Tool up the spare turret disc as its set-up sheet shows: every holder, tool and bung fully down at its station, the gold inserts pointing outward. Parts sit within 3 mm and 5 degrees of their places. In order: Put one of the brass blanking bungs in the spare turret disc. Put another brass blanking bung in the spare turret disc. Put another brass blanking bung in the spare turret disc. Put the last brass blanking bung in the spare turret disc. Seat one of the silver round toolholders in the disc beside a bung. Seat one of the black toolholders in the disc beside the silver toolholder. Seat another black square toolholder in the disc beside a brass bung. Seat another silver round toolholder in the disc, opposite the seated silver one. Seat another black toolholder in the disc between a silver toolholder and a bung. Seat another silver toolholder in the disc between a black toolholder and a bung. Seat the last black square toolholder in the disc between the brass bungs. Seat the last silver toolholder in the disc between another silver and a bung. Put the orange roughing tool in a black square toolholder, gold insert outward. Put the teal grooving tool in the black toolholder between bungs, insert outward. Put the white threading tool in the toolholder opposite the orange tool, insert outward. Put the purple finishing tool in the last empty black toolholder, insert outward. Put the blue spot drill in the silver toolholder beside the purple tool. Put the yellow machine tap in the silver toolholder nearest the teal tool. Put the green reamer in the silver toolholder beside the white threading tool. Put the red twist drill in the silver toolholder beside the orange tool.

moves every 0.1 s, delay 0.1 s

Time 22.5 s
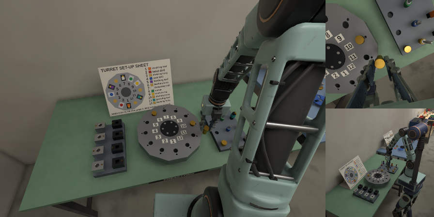C549 R549646342500600500600500496028e538505290

R462509479
R473512485500500501500
R484512491
R493507496
R498502499
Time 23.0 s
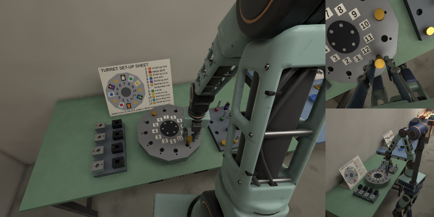C549 R531651332500600500600500496028e532504288

hold
hold
R500501500
R501503500
R501506500
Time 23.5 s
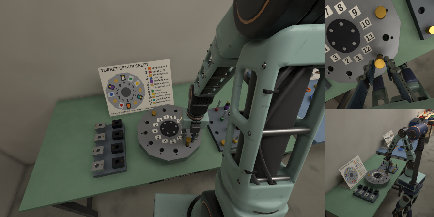C549 R531651332500600499600500496028e532505289

R500509500
R500513499
R500518500
R500516500
R500511500
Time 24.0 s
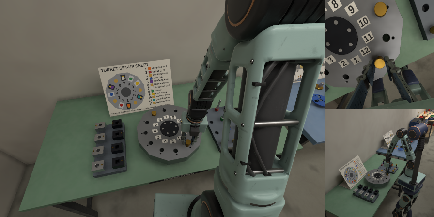C549 R531658331500600499600500496028e531508295

R500505500
hold
R500501500
hold
R500501500500500500512
hold
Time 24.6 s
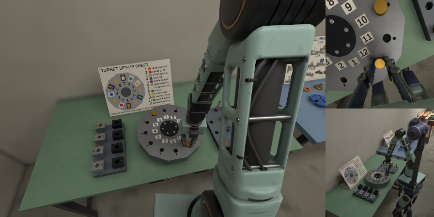C549 R531661332500600499600500496028e531510298

R500500500
hold
R500498500
hold
R500499500
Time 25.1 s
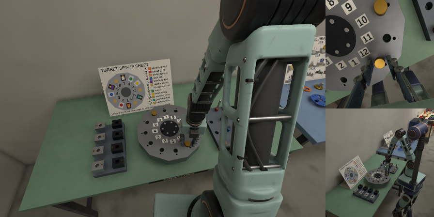C549 R531661332500600499600500496040e531509298

R500497500
R500494500
R500488500
R501482500500500500503
R506482500
